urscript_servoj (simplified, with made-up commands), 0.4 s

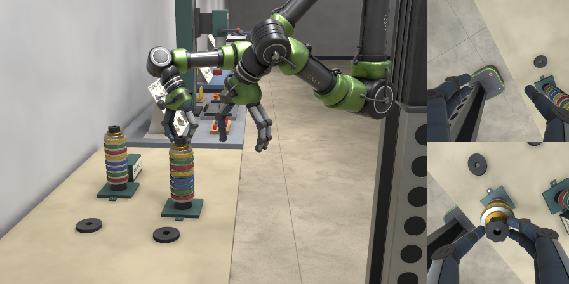R joints -22 38 51 33 -113 58, 577 45 244, -1 0 -100, 88 -48 -1, 35, tips 0 -29 146, 12 23 147, -12 23 147. L joints 36 -8 130 38 -102 126, 381 357 332, 0 -1 -100, 84 -55 0, 90, tips 0 54 145, 12 -53 146, -12 -53 147. Torso joints 842. Base. Camera 355 1358 631, 9 -95 -29, -100 -9 -1
right: servoj([-0.3906, 0.6654, 0.8881, 0.5816, -1.9716, 1.0090])
right: rq_move(184)
right: set_thumb([0.000, -0.029, 0.146])
right: set_index([0.012, 0.023, 0.147])
right: set_middle([-0.012, 0.023, 0.147])
left: servoj([0.6321, -0.1395, 2.2665, 0.6690, -1.7843, 2.1954])
left: rq_move(73)
left: set_thumb([0.000, 0.054, 0.145])
left: set_index([0.012, -0.053, 0.146])
left: set_middle([-0.012, -0.053, 0.147])
set_torso([0.842])
set_base([0.000, 0.000, 0.0000])

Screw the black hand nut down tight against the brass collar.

right: servoj([-0.3645, 0.5356, 1.1069, 0.7037, -1.7235, 1.5001])
right: rq_move(221)
right: set_thumb([0.000, -0.014, 0.141])
right: set_index([0.012, 0.012, 0.143])
right: set_middle([-0.012, 0.010, 0.143])
left: servoj([0.6322, -0.1399, 2.2676, 0.6691, -1.7847, 2.1956])
left: rq_move(74)
